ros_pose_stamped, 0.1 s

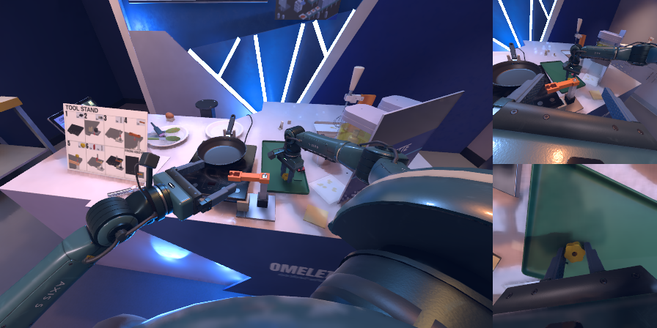R 480 -515 18, -1 1 -100, 100 -10 -1, 35. L 406 -160 269, 21 -96 -19, -98 -21 -1, 110. Base. Head -34 40. Camera 100 -47 573, 64 -43 -64, -56 -83 0
right_pose: {position: {x: 0.4797, y: -0.5149, z: 0.0179}, orientation: {x: -0.741, y: -0.671, z: -0.003, w: 0.007}}
right_gripper: {position: 0.0348}
left_pose: {position: {x: 0.4060, y: -0.1599, z: 0.2693}, orientation: {x: 0.600, y: -0.485, z: 0.496, w: 0.397}}
left_gripper: {position: 0.1100}
base: {forward: 0.0000, left: 0.0000, turn_left: 0.000}
head: {pan: -0.592, tilt: 0.697}

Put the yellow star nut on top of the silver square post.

right_pose: {position: {x: 0.4797, y: -0.5149, z: 0.0239}, orientation: {x: -0.741, y: -0.672, z: -0.003, w: 0.007}}
right_gripper: {position: 0.0000}
base: {forward: 0.0001, left: 0.0000, turn_left: 0.000}
